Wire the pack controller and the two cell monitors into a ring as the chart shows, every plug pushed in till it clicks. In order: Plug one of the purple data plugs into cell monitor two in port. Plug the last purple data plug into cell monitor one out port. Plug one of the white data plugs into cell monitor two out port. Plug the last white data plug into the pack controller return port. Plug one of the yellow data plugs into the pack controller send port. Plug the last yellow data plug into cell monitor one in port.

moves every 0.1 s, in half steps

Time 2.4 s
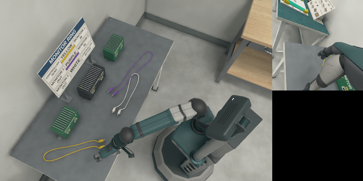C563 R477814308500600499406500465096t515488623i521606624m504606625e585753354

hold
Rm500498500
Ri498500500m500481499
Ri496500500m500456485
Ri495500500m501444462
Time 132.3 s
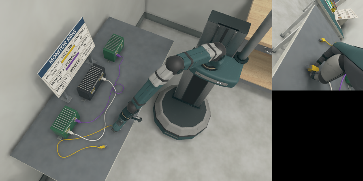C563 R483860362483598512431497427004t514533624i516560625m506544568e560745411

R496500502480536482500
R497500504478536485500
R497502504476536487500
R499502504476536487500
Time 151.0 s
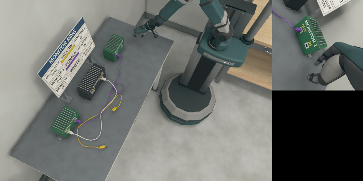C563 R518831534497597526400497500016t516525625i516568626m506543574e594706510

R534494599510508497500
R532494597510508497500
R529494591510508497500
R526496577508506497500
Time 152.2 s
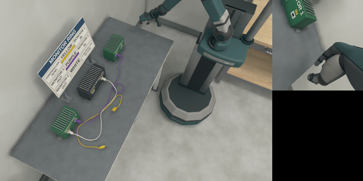C563 R528830562503593535400500508016t516525625i516568626m506543574e598706520

B511500500
B515500500
B519500500
B524500501
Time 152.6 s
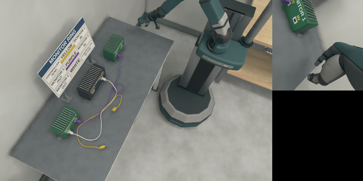C563 R525830555503593535400500508016t516525625i516568626m506543574e596706514

B528500501
B532500501
B536500501
B540500501
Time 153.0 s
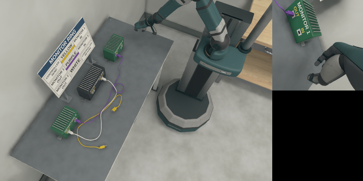C563 R518830542503593535400500507016t516525625i516568626m506543574e590706502

B544500501
B547500501
B550500501
B554500501
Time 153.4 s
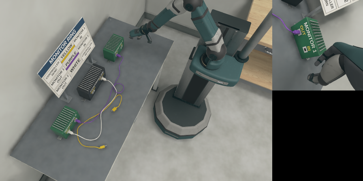C563 R509830522503593535400500507016t516525625i516568626m506543574e581706483

B557500501
B559500501
B562500501
B565500501
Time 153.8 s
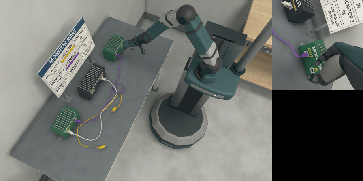C563 R498830497503593535400500507016t516525625i516568626m506543574e571706459

B567500501
B569500501
B570500501
B572500502
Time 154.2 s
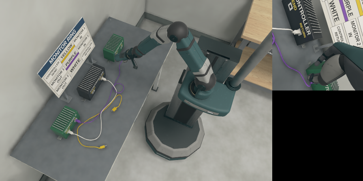C563 R487830473503593535400501507016t516525625i516568626m506543574e558706432

B573500502
B574500502
B574500501
B575500501
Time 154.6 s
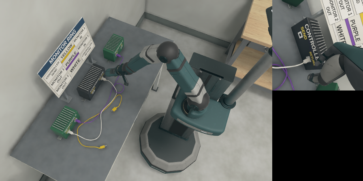C563 R472830439503593535400501506016t516525625i516568626m506543574e545706402

B575500501
B575500502
B574500502
B573500502
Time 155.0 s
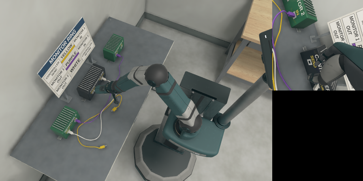C563 R458830408502593535400501506016t516525625i516568626m506543574e531706371

B572500501
B572500501
B571500501
B568500502
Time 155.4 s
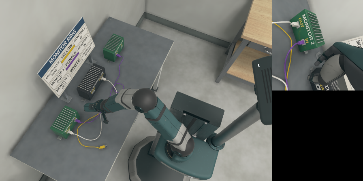C563 R446830379502593536400501505016t516525625i516568626m506543574e519706342

B566500502
B564500501
B562500501
B559500501
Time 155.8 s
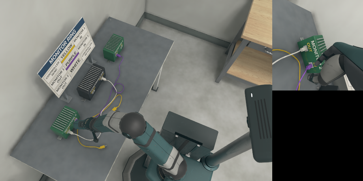C563 R434830353502593536400501505016t516525625i516568626m506543574e507706316

B556500501
B553500501
B550500501
B547500501
